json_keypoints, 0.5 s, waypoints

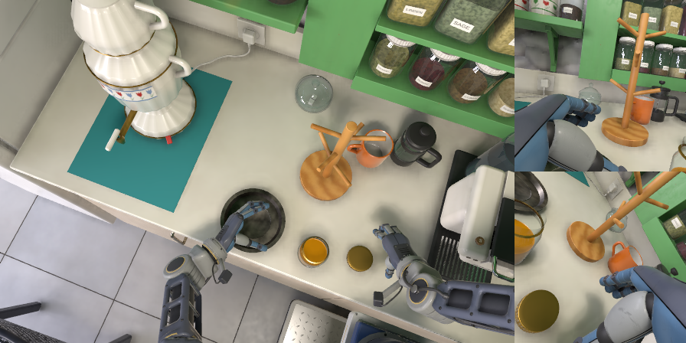R 443 204 1099, -1 0 -100, 87 49 -1, 81, tips 13 -10 103, 18 89 104, 3 89 105, -11 90 102. L 404 482 1082, 41 -81 -42, -91 -32 -28, 81, tips 13 11 103, 18 -89 104, 3 -89 105, -11 -90 102. Camera 242 433 2065, 28 11 -95, 36 -93 0
{"right": {"points": [443.8, 204.3, 1218.7, 399.4, 179.0, 1099.1, 486.9, 228.6, 1098.4], "thumb": [12.5, -10.3, 103.3], "index": [17.7, 89.0, 104.3], "middle": [3.3, 89.5, 105.3], "ring": [-10.5, 89.9, 102.2]}, "left": {"points": [354.7, 579.2, 1132.8, 358.6, 466.2, 1068.5, 449.8, 498.2, 1096.5], "thumb": [13.0, 10.8, 103.2], "index": [17.9, -89.0, 104.1], "middle": [3.1, -89.4, 105.0], "ring": [-10.8, -90.3, 102.0]}}

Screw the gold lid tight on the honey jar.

{"right": {"points": [430.9, 228.2, 1171.2, 391.0, 197.1, 1051.3, 469.9, 259.6, 1051.1]}, "left": {"points": [307.2, 538.3, 1083.3, 313.2, 412.5, 1050.7, 403.6, 456.6, 1052.2], "thumb": [13.1, 10.1, 103.5], "index": [17.8, -88.4, 104.1], "middle": [3.1, -89.6, 105.0], "ring": [-10.7, -90.0, 101.6]}}
